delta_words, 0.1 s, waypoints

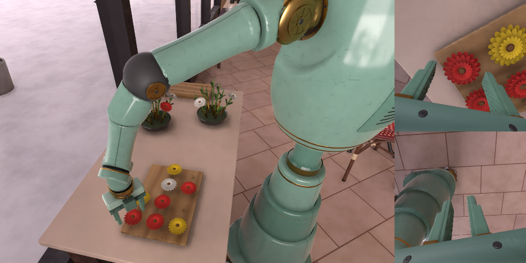R 552 547 1006, 0 100 0, 83 0 56, 22. L -213 679 418, 1 100 0, 80 -1 60, 69. Base. Camera 1551, 0 63 77, 100 0 0

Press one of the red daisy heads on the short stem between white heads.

R down 1 L right 0 tipaway 0 B500500499
